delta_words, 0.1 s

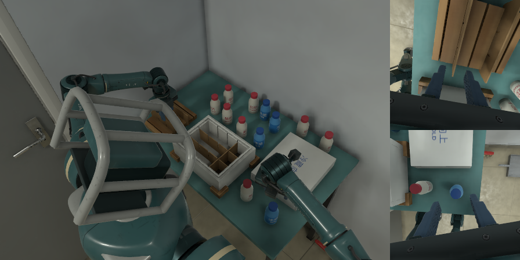R 169 890 487, 14 97 22, 85 0 -52, 52. L -209 983 922, 0 100 0, 73 0 68, 34. Base. Camera 1883, -7 76 64, 100 9 0

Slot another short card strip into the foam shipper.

R right 0 L left 10 down 9 away 12 tipaway 0 close 12 B500500500
